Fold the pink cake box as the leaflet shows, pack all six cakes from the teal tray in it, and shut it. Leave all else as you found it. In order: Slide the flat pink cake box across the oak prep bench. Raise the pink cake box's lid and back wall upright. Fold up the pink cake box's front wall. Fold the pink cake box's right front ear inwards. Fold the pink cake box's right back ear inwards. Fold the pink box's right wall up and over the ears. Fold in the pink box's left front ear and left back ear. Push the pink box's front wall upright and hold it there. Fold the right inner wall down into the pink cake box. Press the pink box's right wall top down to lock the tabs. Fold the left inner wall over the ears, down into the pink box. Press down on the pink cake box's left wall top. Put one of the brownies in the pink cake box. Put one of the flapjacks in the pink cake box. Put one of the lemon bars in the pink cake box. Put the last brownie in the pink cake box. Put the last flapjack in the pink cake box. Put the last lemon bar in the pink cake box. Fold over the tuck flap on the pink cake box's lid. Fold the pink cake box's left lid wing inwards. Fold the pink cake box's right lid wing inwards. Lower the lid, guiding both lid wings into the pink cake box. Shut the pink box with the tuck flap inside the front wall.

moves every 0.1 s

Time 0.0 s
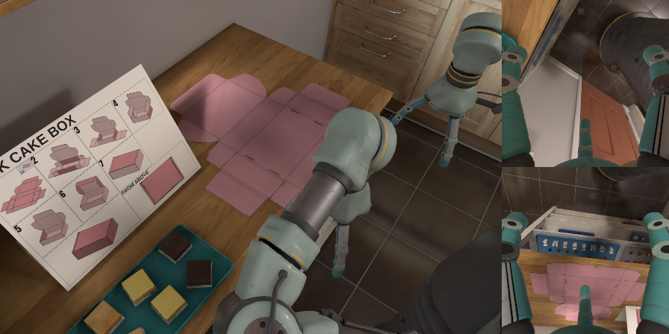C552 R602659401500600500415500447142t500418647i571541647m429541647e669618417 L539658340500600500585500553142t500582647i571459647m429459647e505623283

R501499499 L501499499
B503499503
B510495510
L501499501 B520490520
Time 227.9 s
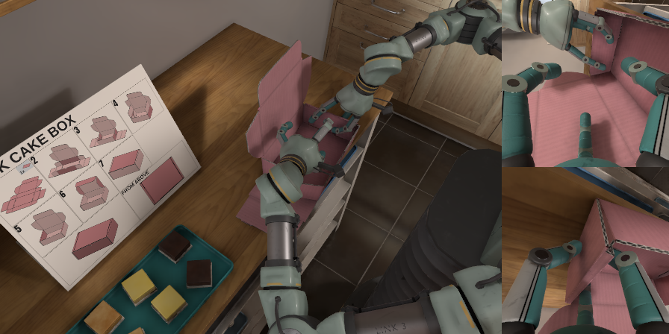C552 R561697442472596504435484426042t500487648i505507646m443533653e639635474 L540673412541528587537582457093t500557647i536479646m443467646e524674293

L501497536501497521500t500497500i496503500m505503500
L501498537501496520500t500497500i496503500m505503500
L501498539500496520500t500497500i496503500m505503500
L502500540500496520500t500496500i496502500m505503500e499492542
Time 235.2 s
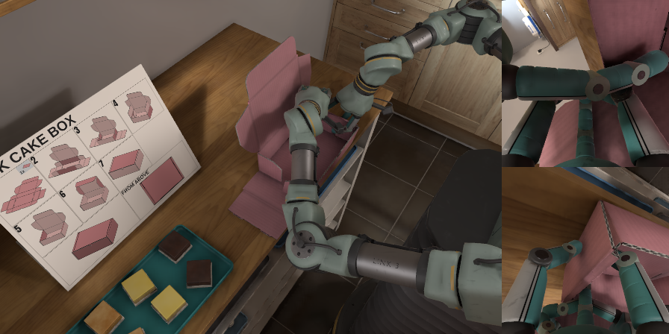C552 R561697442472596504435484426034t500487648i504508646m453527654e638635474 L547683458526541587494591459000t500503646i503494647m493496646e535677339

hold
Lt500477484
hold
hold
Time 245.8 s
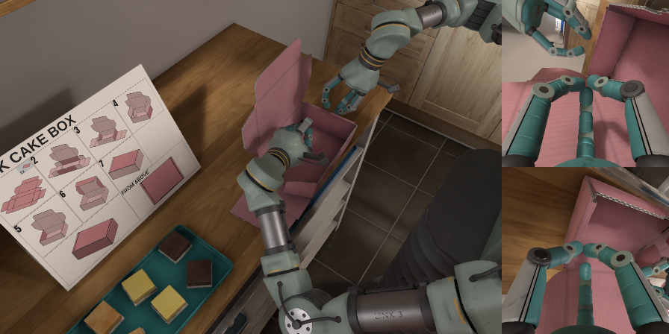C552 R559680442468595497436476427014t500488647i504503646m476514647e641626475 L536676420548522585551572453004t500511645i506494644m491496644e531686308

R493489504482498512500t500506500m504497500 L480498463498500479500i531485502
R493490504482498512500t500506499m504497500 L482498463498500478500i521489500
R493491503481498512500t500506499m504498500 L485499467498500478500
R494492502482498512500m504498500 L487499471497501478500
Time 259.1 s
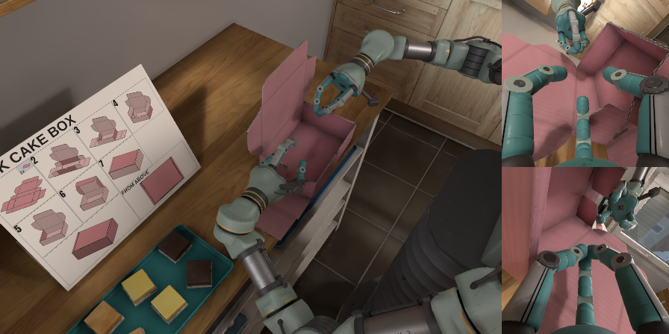C552 R546678437435539435473408473000t500496646i503506647m493504646e655663473 L526682403554504584575544450048t500533646i530483646m478483645e534691296

R487502484
R492506487
R496508491
R498509495
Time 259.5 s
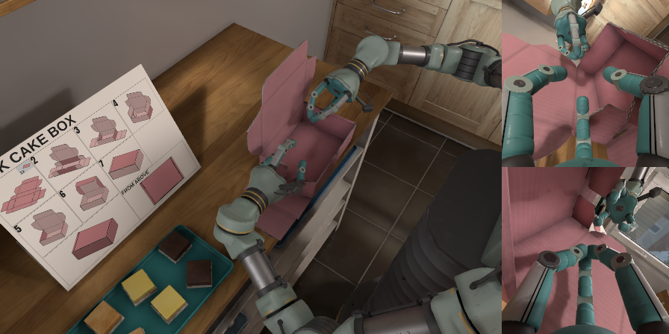C552 R543680433435538434474407473000t500496646i503506647m493504646e652665472 L526682402554504584575544450048t500533646i530483646m478483645e534691296

R500508498
R501508499
R501508500
R501508500
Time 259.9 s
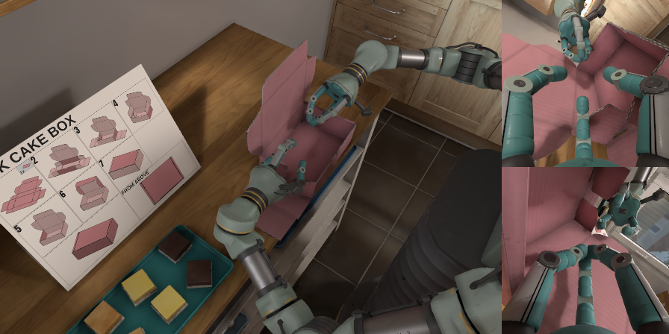C552 R543682433435537434474407473000t500496646i503506647m493504646e652666471 L526682402554504584575544450048t500533646i530483646m478483645e534691296

R500510501
R500513501
hold
hold
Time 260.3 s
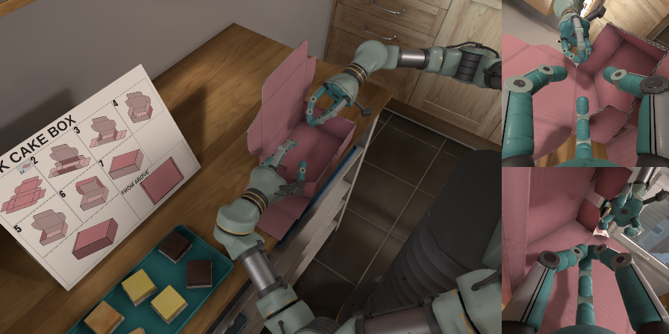C552 R543683433435539435473408471000t500497646i503506647m493504646e651666472 L526682402554504584575544450049t500533646i530483646m477482645e534691296

hold
hold
hold
hold
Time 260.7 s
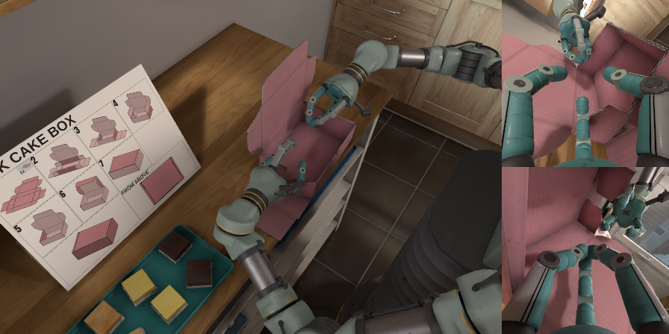C552 R543683433435541436472409471000t500497646i503506647m493504646e651665472 L526682402554504584575544450049t500533646i530483646m477482645e534691296

R501508501 L501504501
R501505501 L502503501
R501502501 L502502500
R501500501 L503501499500498500500
L504501497
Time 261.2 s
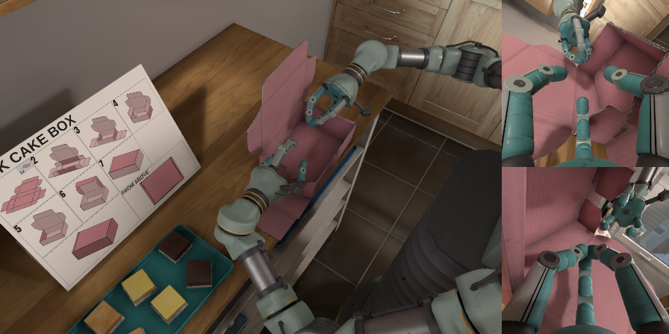C552 R543683433435540435472408472000t500497646i503506647m493504646e651665472 L526681402553504584575544451050t500534646i530483646m476481646e535691296

L505502496500497500500i501499500
R502500500 L506502496500497499500
R502501500498500502500 L507502497500497499500
L508502497500497499500
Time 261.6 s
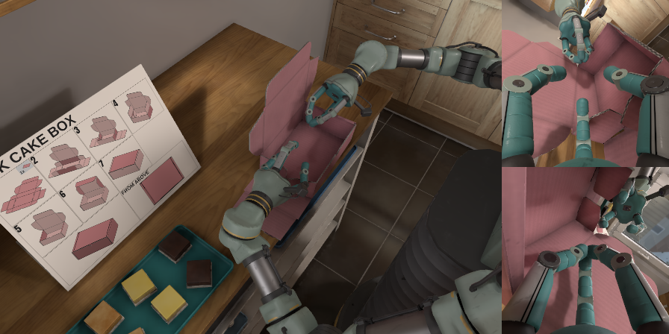C552 R543683433435538435473408473000t500496646i503506647m493504646e651666472 L528682401551504586576544453053t500534646i530482646m474480646e536692293

R501501500 L508502497500497499500
L506502497
hold
L503502499
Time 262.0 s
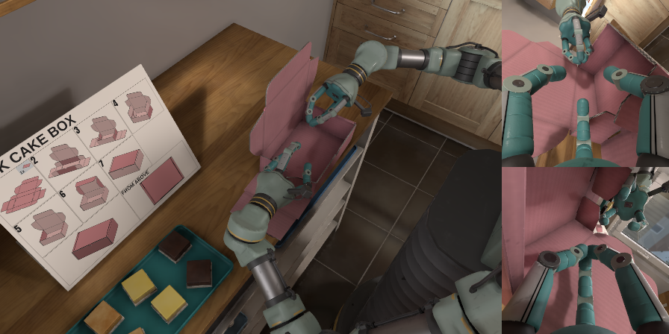C552 R543683433434538435473408473000t500496646i503506647m493504646e652666471 L529682400549503587578544455053t500534646i530482646m473480646e537693291

hold
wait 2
L502498499
L502494499
L502490499
